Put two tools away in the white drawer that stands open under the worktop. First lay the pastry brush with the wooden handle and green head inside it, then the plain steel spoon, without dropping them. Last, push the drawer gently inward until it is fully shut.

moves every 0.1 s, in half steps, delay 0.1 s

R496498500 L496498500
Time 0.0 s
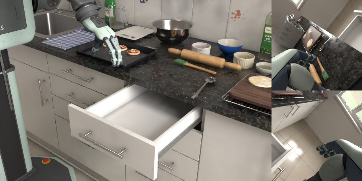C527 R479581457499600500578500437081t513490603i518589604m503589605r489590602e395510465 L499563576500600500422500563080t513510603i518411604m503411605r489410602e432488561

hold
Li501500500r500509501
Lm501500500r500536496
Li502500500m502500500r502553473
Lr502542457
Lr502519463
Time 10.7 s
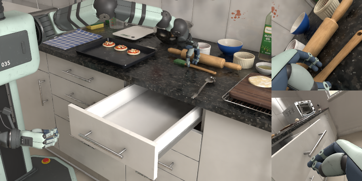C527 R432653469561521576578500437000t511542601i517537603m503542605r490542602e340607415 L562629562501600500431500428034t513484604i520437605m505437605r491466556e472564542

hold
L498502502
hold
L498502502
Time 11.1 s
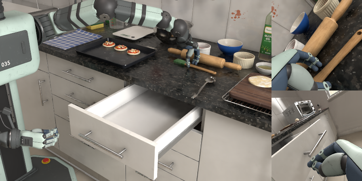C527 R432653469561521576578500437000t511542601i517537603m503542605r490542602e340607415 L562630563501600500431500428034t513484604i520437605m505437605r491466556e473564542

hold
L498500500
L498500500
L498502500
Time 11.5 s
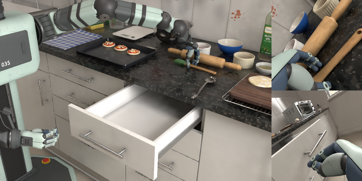C527 R432653469561521576578500437000t511542601i517537603m503542605r490542602e340607415 L562630563501600500431500428034t513484604i520437605m505437605r491466556e473565542

L498502500
L496502500
hold
L498498502
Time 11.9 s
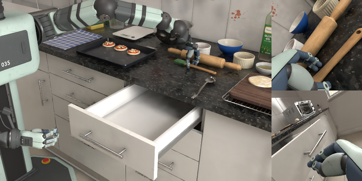C527 R431653469561521576578500437000t511542601i517537603m503542605r490542602e340607415 L562631563501600500431501428034t513484604i520437605m505437605r491466556e473565542

hold
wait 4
L498500500t500498500i500502500m500502500
Lt500495500i500505500m500505500
Li500505500
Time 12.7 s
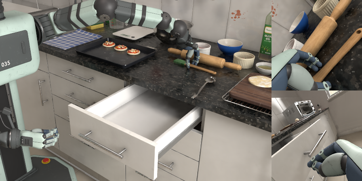C527 R431653469561521576578500437000t511542601i517537603m503542605r490542602e340607415 L562631563501600500431501428034t513484604i520437605m505438605r491466556e473565542

Lt500496500i500505500m500505500
Lt500496500i500505500m500505500
Lt500496500i500505500m500505500
Lt500496500i500506500m500505500
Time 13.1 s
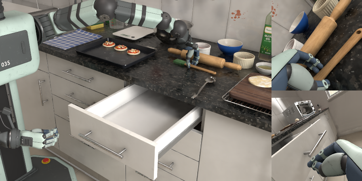C527 R431653469561521576578500437000t511542601i517537603m503542605r490542602e340607415 L562631562501600500431500428023t513479604i520444605m505444605r491466556e473565542

Lt500495500i500506500m500501500
Lt500499500i500501500m500501500
Lt500492498i499503498m500504498r500500499
Lt501486495i499506497m500507497r500500497
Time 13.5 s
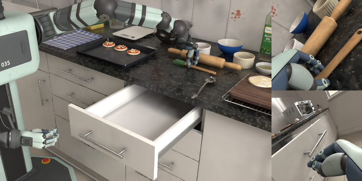C527 R431653469561521576578500437000t511542601i517537603m503542605r490542602e340607415 L562631562501600500431500428019t513478605i520448606m505446606r491466556e473565542

Lt501482494i499508497m500508496
Lr500500498
Li499508498m499508497r500500498
L498498502r500500498
L498496502r500500498
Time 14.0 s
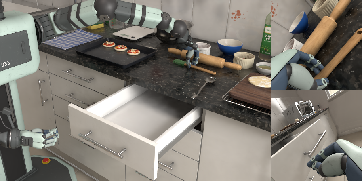C527 R431653469561521576578500437000t511542601i517537603m503542605r490542602e340607415 L562631562500600500431500428016t513477604i520448605m506447605r491466552e473565542

L498492502
L498486500r500499498
L496482500
L496480500
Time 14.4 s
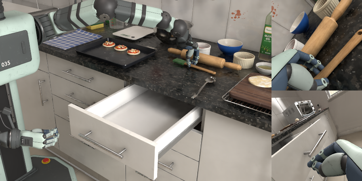C527 R432653469561521576578500437000t511542601i517537603m503542605r490542602e340607415 L562630563500600500431500428016t513476604i520448605m505447605r491466550e472564542

L496480502r500499498
L498480502
L498480502
L498482502
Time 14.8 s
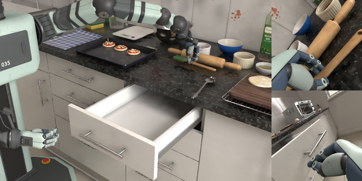C527 R432653469561521576578500437000t511542601i517537603m503542605r490542602e340607415 L562626562501600500431500428016t513476604i520448605m505447605r491464548e472562542

hold
hold
hold
hold
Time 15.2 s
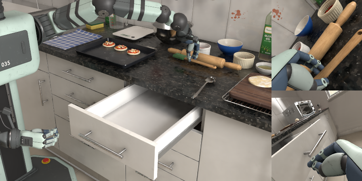C527 R432653469561521576578500437000t511542601i517537603m503542605r490542602e340607415 L562624563501600500431501428016t513476604i520448605m505447605r491464547e471561542

hold
hold
L498498500e503496510
Le503492516
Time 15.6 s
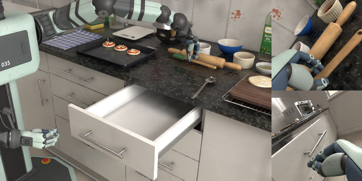C527 R432653469561521576578500437000t511542601i517537603m503542605r490542602e340607415 L562624563501600500431501428016t513476604i520448605m505447605r491464547e471561542

Le504492518
Le506496519
Le508500519
Lt502484495i498509497e510504519
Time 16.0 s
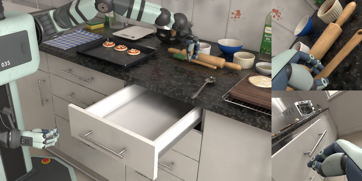C527 R431653469561521576578500437000t511542601i517537603m503542605r490542602e340607415 L562624562501600500431500428016t513476604i520448605m505447605r491464547e472559546

Le510508517
Le512512517
L496496502
L494492497
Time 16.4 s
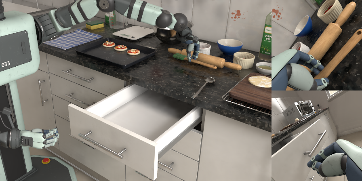C527 R432653469561521576578500437000t511542601i517537603m503542605r490542602e340607415 L562624562501600500431500428016t513477604i520448605m505447605r491464547e473559550

L491486491e500502496
L483480484
L474476478500498500500
L465476469
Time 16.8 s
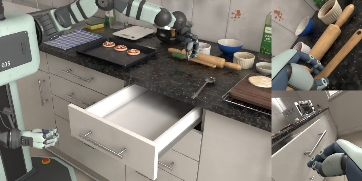C527 R432653469561521576578500437000t511542601i517537603m503542605r490542602e340607415 L560621560501600500431500428016t513477604i520448605m505447605r491464547e473558551

L457478460500498500500
L452480455500496500500
L448480453
L446482453500498502500
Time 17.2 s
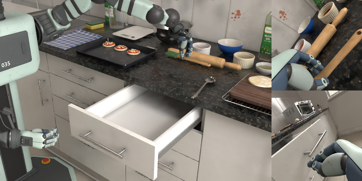C527 R432653469561521576578500437000t511542601i517537603m503542605r490542602e340607415 L551617551501600500432501426016t513477604i520449605m505448605r491464547e467550547

L446484453500498502500
L448490453500498502500t500492498m500504499r500499499
L448492453500496500500t498511504i501494502m501495503r500500501
L514502517500500500500t499508504i501498502m501497503r500502508
